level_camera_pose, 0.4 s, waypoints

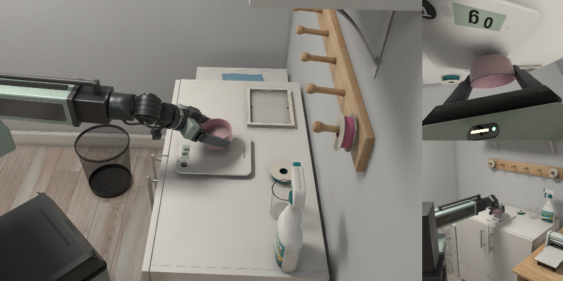R 18 927 1042, 72 61 32, -41 1 91, 94. Camera 992, 0 68 74, 100 0 0
R504732510572561532459501591094

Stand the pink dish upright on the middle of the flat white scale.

R505736501568568527463500593088
